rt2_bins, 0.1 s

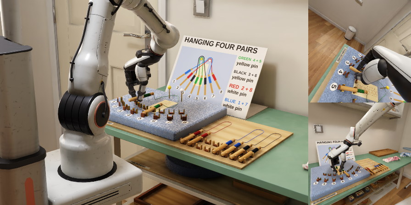R 492 329 109, 0 1 -100, -7 100 1, 0, tips 22 50 177, 23 80 178, 9 64 89, -15 61 80, -31 59 72. Camera -602 -1124 713, 60 73 -33, 78 -63 0

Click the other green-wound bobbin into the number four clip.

0 130 126 126 128 128 128 254 128 128 128 128 128 128 128 128 128 128 128 128 128 128 128
